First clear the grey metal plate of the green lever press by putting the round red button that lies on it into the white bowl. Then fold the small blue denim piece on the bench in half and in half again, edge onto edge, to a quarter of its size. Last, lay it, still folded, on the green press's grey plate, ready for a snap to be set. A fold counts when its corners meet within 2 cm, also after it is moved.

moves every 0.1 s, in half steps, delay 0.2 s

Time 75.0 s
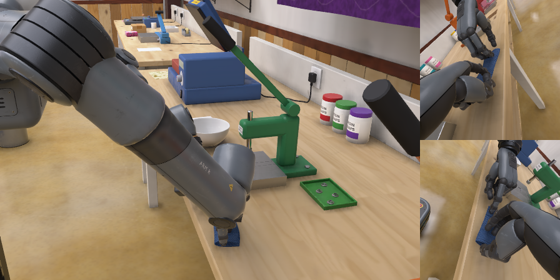C522 R506620429501600497503503600029t517524623i526569624m506569624r487540566e460516359 L497626465508599491436513576000t535423594i530390620m506460565r487463560e430562561

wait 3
L499508502
R501500503
hold
hold
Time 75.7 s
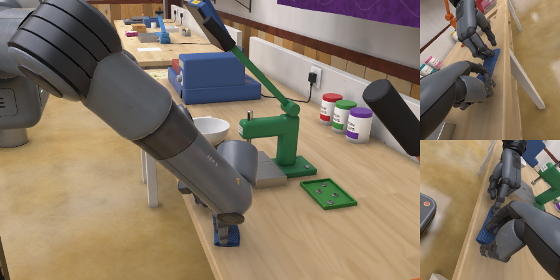C522 R506620428500600495499505600029t517524623i526569624m506569624r487540566e462515361 L497626465508599491436513576000t535423594i530390620m506460565r487463560e430562561

hold
R500502500 Li500505502
R502506501
R502510501498498499500
R502510501
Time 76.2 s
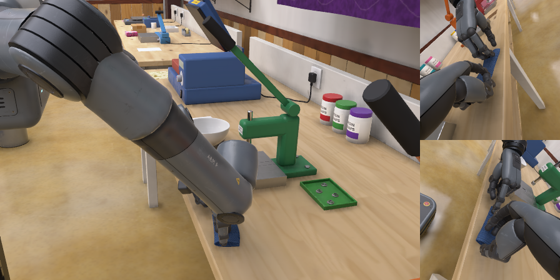C522 R506620429500600495499505600029t517524623i526569624m506569624r487540566e462515361 L497626465508599490436513576000t535423594i530390620m506460565r487463560e430562561

R500510500497500501500
R500510500
R502510501
R501500498
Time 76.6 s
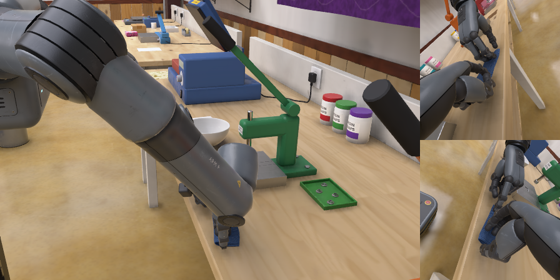C522 R506622429500600493499507600029t517524623i526569624m506569624r487540566e463516362 L497626465508599490436513576000t535423594i530390620m506460565r487463560e430562561

Rm500501501
hold
hold
hold
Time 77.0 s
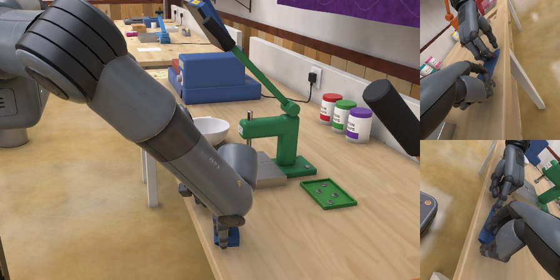C522 R506622429500600493499507600029t517524623i526569624m506569624r487540566e463516362 L497626465508599490436513576000t535423594i530390620m506460565r487463560e430562561

hold
R502502501498500499500
R502506501496498498500 L503508499
R501510503496498500500 L505510498i500505502
R499508502497504501500 L506510501
R497508501497512501500i500501501 L510510502
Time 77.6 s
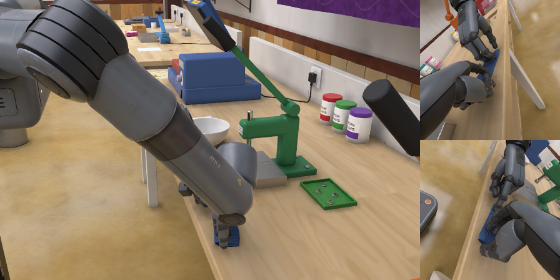C522 R506622429501600492498508600028t517524623i526569624m506568624r487540566e464516362 L497626464508599490436513576000t535423594i529390621m506460565r487463560e430562561

R494508499499520502500i500502501m500502501 L514510504
R488508501499528502500m500503501 L514510504i500503501
R488508503500532500500i500504501 L513510506
R487510505500532500500 L515508507i500502501
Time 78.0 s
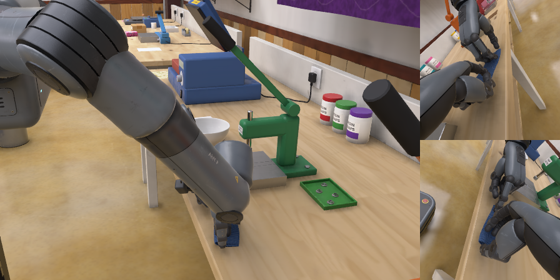C522 R506622430500600491506509599027t517524623i525567624m506568624r487540566e463515362 L498626464508599490436513576000t535423594i529391621m506460565r487463560e431562560

R487508505499530502500i500505501m500503501 L517508506
R486508507499530502500 L518510504
R488508508499532502500i500505501 L516510503
R490508508499532502500 L514508504
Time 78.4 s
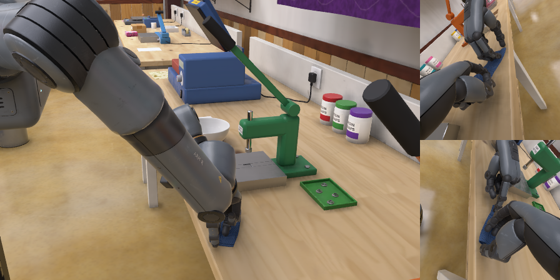C522 R503623430498600492529509595028t517524623i525567624m506569624r487540566e462512361 L501626465508599490437513576000t535423594i529390621m506460565r487463560e432561560

R489508510499530502500i500505501 L514508502
R489508510499530502500 L516510503
R491508511499532502500i500505501m500502501 L517510501
R492508512500532500500 L515508500
